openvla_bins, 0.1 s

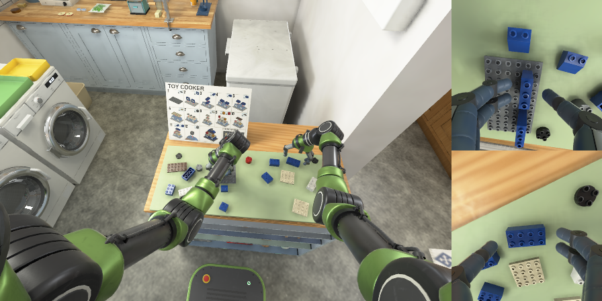R 339 35 993, 0 56 83, 91 33 -23, 82, tips 0 -50 145, 12 49 146, -12 49 147. L -25 97 952, 1 56 83, -100 2 0, 42, tips 0 30 146, 12 -29 146, -12 -29 147. Base. Camera 902, 0 -56 -83

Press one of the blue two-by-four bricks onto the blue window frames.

128 128 128 128 128 128 165 128 128 128 128 128 128 128 128 128 128 126 124 128 128 128 85 128 128 128 128 128 128 128 128 128 128 128 128
